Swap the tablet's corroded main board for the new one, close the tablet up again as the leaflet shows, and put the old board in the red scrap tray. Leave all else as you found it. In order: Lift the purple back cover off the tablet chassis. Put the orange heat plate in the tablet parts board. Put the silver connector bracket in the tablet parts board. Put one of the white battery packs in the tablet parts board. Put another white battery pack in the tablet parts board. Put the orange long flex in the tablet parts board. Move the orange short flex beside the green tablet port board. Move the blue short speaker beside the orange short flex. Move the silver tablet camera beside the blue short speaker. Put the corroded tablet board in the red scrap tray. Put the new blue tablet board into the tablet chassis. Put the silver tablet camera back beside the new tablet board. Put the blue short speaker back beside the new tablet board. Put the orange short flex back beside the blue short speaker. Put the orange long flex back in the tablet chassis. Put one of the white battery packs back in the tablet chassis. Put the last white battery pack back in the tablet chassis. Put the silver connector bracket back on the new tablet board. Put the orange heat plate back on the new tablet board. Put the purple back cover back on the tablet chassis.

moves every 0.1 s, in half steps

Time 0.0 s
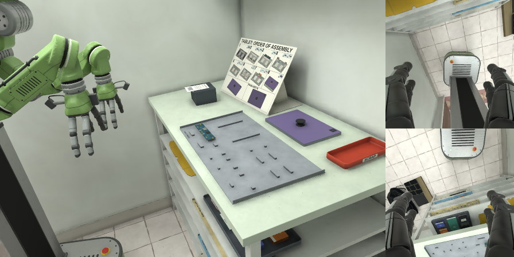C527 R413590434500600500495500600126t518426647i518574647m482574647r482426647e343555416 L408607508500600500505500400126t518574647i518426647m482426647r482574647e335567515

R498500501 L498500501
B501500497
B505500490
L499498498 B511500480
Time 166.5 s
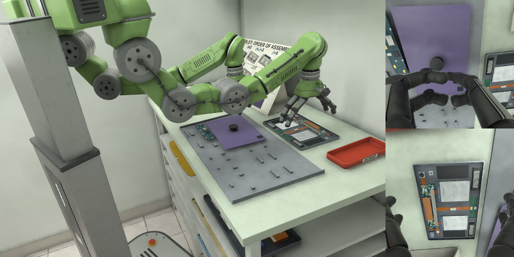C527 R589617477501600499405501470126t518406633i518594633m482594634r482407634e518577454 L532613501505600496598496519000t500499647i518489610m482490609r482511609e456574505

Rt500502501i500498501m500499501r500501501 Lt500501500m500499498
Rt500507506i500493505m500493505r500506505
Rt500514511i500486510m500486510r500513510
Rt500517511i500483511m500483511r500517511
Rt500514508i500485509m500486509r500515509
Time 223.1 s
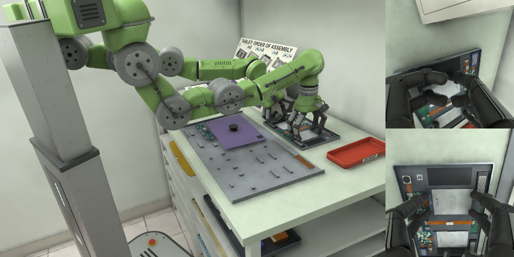C527 R588629476500600500406500467071t518457647i518544647m482543647r482456646e515577453 L577629509547588503587453517000t500501647i518489608m482489608r482511608e473558507

hold
hold
Lt502495499
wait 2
Rm500502500 Lt502494499
R498508501500500500500
Lt502494498
Ri500499500
R497508499500500500500i500499500
hold
R497506499
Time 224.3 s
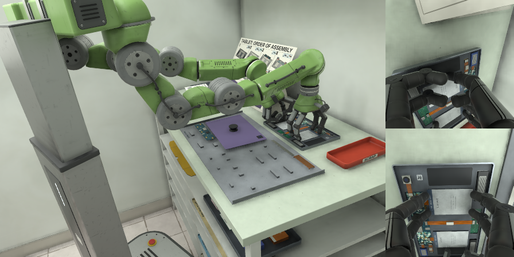C527 R588629476500600500406500467071t518457647i518544646m482543646r482456646e516576453 L578629509547588503587453517000t500500647i518489608m482489608r482511608e473558507

Rt500499500
hold
R498508501m500502501
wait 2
R497508499t500503500i500497500m500498500r500503500
Rt500508500i500491500m500492500r500509500 L485522499
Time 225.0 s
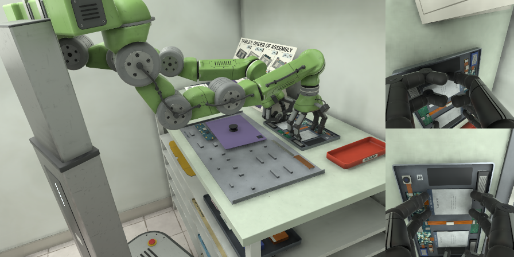C527 R588629476499600500406499467071t518457647i518544646m482543647r482457646e516576453 L577629509547588503587453517000t500500647i518489608m482489608r482511608e473558507

Rt500512500i500488500m500488500r500512500 Lt502494498
Rt500511500i500488500r500512500
Rt500501500i500499500m500500499r500501500
Rt500510498i500486498m500486498r500514498
R498508501t500520495i500471494m500471494r500529494 L487524498t502493498
Rt500528492i500459489m500460489r500539488
hold
L485524499t501493498
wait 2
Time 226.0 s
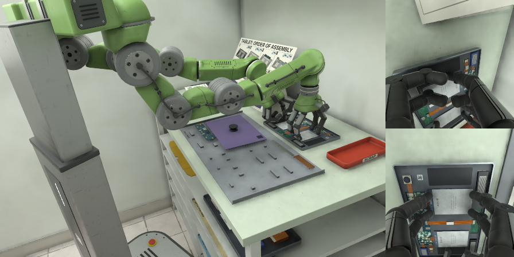C527 R588629476500600500406500467063t518463647i518542647m482542647r482460647e516576453 L578629509547588503587453517000t500500647i518489608m482489608r482511608e473558507

R498502501
R498504501
hold
R497504499
R497502499 Lt502494497e496518499
L484522497
hold
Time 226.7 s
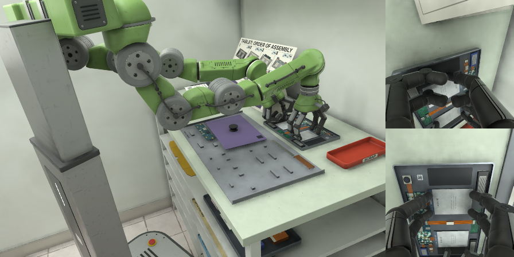C527 R588629476500600500406500467063t518463647i518542647m482542647r482460647e515577453 L578629509547588503587453517000t500500646i518489608m482489608r482511608e473559507

R497500499 Lt502494498
R498498501
L485522499e498504501
R498496501
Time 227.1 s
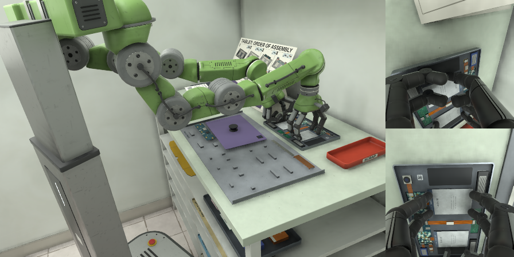C527 R588629476500600500406500467063t518463647i518542647m482542647r482460647e515577453 L578629509547588503587453517000t500499646i518489608m482489608r482511608e473560507

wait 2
R497494499 Lt502495499
hold
R497492499
Lt502496500
R498490501
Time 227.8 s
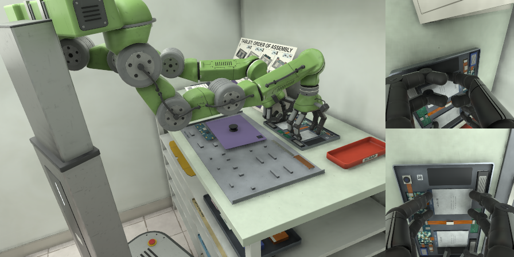C527 R588629476500600500405500467063t518463647i518542647m482542647r482460647e515577453 L578629509547588503587453517000t500498646i518489608m482489608r482511608e473559507

L480524499t502497500
L480524499t502498500
Le496514499
L480522499t502498500
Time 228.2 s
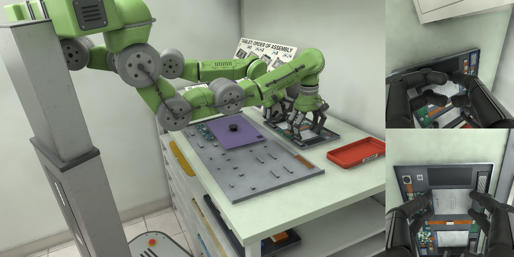C527 R588629476500600499405500467063t518463647i518542647m482542647r482460647e515577453 L578629509547588503587453517000t500498646i518489608m482489608r482511608e473560507

Lt502498500e496508499
Lt502498500
hold
hold
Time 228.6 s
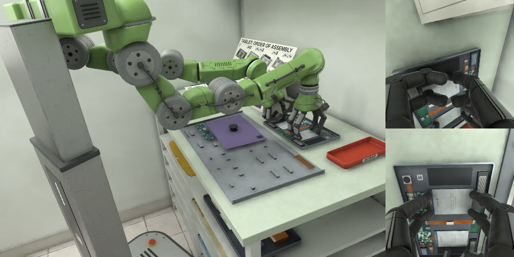C527 R588629476500600499405500467063t518463647i518542647m482542647r482460647e515576453 L578629509547588503587453517000t500499647i518489608m482489608r482511608e472560507

hold
L483526500t502498500
L482530498
L480534499
R497502499
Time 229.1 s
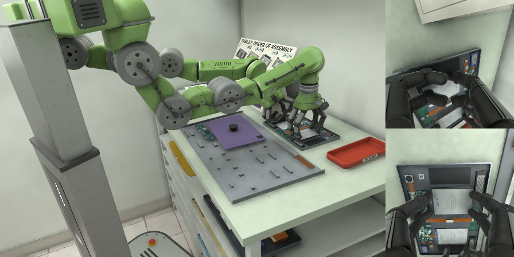C527 R587627476500600500406500467063t518463647i518542647m482542647r482460647e515576453 L577629509548588503586452517000t500500647i518489608m482489608r482511608e473559507

L483534500
hold
hold
hold
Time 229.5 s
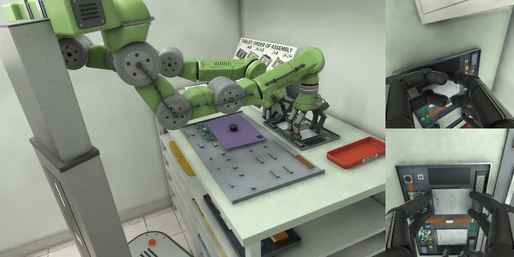C527 R587628475500600500406500467063t518463647i518542647m482542647r482460647e515576453 L578629509548588503586452517000t500500647i518489608m482489608r482511608e473558507

R500494500 L483532500
R500486500 L483528500e494524500
R496474495 L485524499
R489468487 L487518498
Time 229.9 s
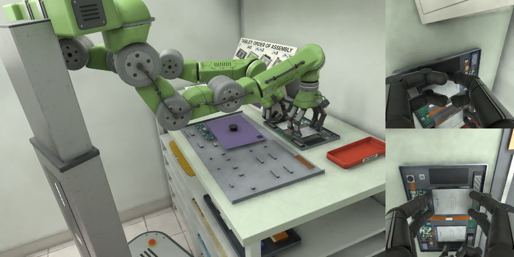C527 R587624475500600500406500467063t518463647i518542647m482542647r482460647e515575453 L578629509547588503587453517000t500500647i518489608m482489608r482511608e472560507

R476474468 L487510498e496516499
R461488450 L485504499e489538500
R452496439 L484498502498500501500
R450494437 L481494505496500495500
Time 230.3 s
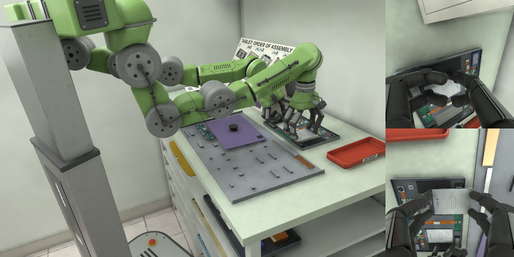C527 R580622465500600500406501467063t518463647i518542647m482542647r482460647e508576447 L576629509547588502587454517000t502499647i518489608m482489608r482511608e471566507

R449496435 L477494508495502493500
R451494435 L476496511495502493500t499500500
R451496435 L478498510495502493500t498502500
R451498435 L480502509495500491500
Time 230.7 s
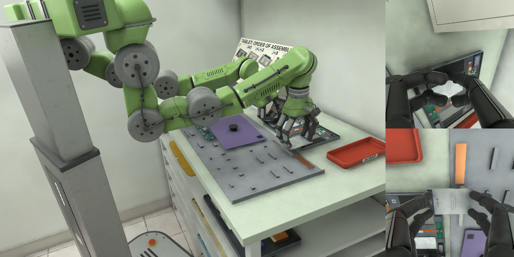C527 R570621452501600500406501467063t518463647i518542647m482542647r482460647e497578441 L573629511551586499585450518000t501499647i518489608m482489608r482511608e465580509

R451502435e461514476 L482502509495502493500
R453502434e465522479 L483502506495502493500
R454504436e467524480 L487502505e485516505
R452502439e468520482 L489500504497500497500
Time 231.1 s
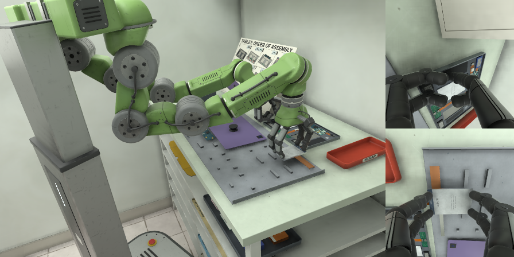C527 R561621439501600500406501467063t518463647i518542647m482542647r482460647e488582436 L570629512554584496583447519000t500500647i518489608m482489608r482511608e460587510

R453500440
R454504442e469514486 L494504502500500500500
R465510455 L498498501e502492499
R474522469e485524495
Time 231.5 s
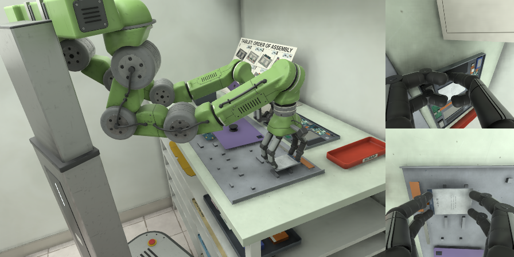C527 R553623428500600500406500467063t518463647i518542647m482542647r482460647e481585433 L570629512555584496583447519000t500500647i518489608m482489608r482511608e460588511

R486522484 Le502490499
R493520492
R499504498
R496504499498500501500
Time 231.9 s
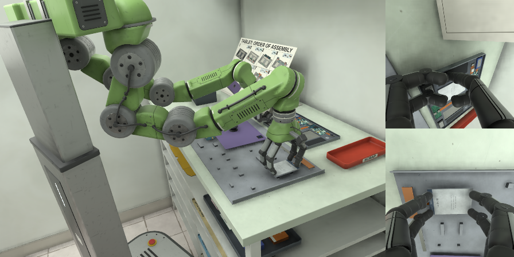C527 R552626427500600500406500467063t518463647i518542647m482542647r482460647e480588433 L570629512554584496583447519000t500500647i518489608m482489608r482511608e459587511

hold
hold
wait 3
R496496499
hold
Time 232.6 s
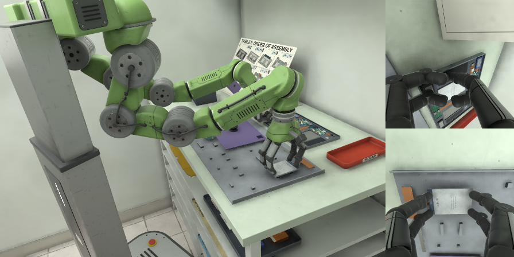C527 R552626427500600499406499467063t518463647i518542647m482542647r482460647e480588433 L570629512554584496583447519000t500500647i518489608m482489608r482511608e459587511

hold
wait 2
R498500501
hold
R496502501
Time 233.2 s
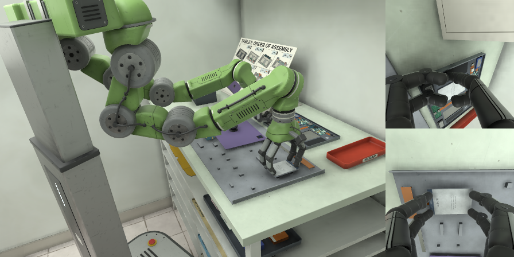C527 R552626427499600499406499467063t518463647i518542647m482542647r482460647e479588433 L570629512554584496583447519000t500500647i518489608m482489608r482511608e459587511

hold
R496502499
R497502499
R498502501
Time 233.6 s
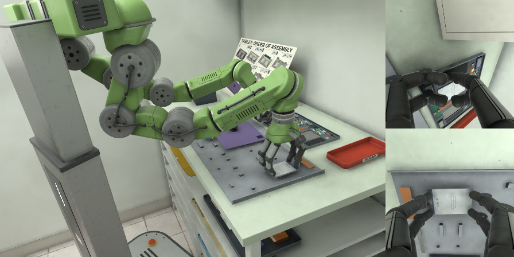C527 R552627427500600499406499467063t518463647i518542647m482542647r482460647e479589433 L570629512555584496583447519000t500500647i518489608m482489608r482511608e459587511

R498502501
hold
R498498501
hold
hold
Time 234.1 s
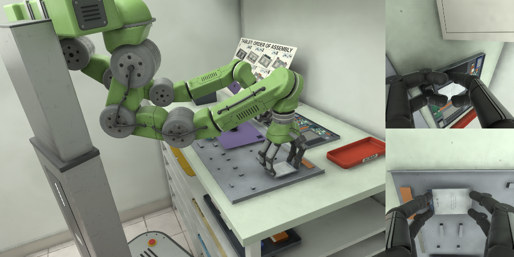C527 R552627427500600499406499467063t518463647i518542647m482542647r482460647e479589433 L570629512555584496583447519000t500500647i518489608m482489608r482511608e459587511

R496498499
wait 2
Rt500527492i500460489r500538489
Rt500518496i500470494m500470494r500528494
Rt500504499i500489499m500489499r500510499
Rt500494500i500501500m500501500r500498500
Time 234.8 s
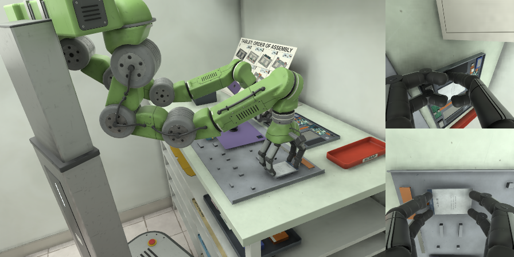C527 R552627427500600499406499467063t518463647i518542647m482542647r482460647e479589433 L570629512555584496583447519000t500500647i518489608m482489608r482511608e459587511

Rt500493500i500502500m500502500r500496500
Rt500492500r500496500
Rt500497500r500496500
Rr500499500
hold
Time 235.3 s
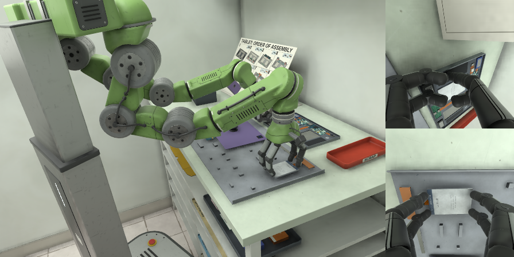C527 R552627427500600499406499467071t518456647i518544647m482543647r482456647e479589433 L570629512555584496583447519000t500500647i518489608m482489608r482511608e459587511

Rt500501500
hold
R496494499
R496492501
R498486501
R498482501
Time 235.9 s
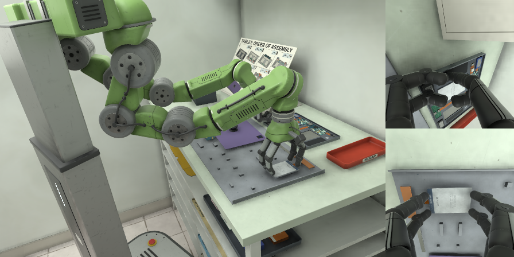C527 R552626427500600499406499467071t518456647i518544647m482543647r482456647e479588433 L570629512555584496583447519000t500500647i518489608m482489608r482511608e459587511

R499478503
R500476506
R502478510
R502480512
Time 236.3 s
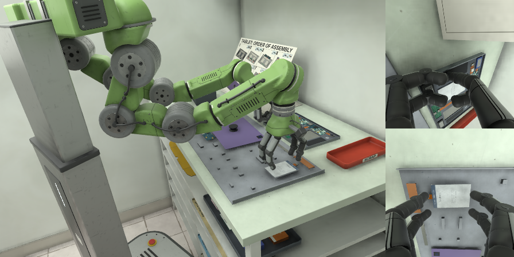C527 R552622428500600499406499467071t518456647i518544647m482543647r482456647e480585433 L570629512555584496583447519000t500500647i518489608m482489608r482511608e459587511

R503484514
R502488512
R500494506
hold
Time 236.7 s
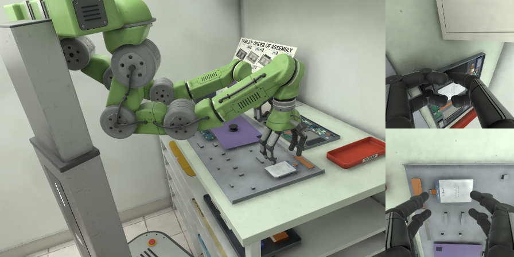C527 R553619430500600499406499467071t518456647i518544647m482543647r482456647e481583434 L570629512554584496583447519000t500500647i518489608m482489608r482511608e459587511

hold
hold
L497502499
L499508498
L499512498
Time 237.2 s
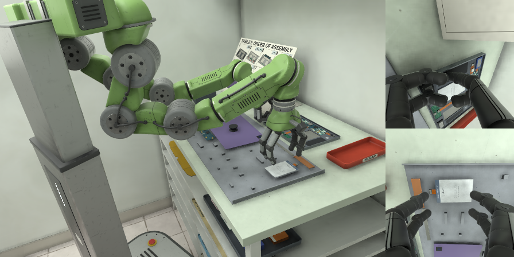C527 R553620430500600499406499467071t518456647i518544647m482543647r482456647e481583434 L570630512555584496583447519000t500500647i518489608m482489608r482511608e460587511

R498498501 L497516497
L497522497
L497526497
L497530497
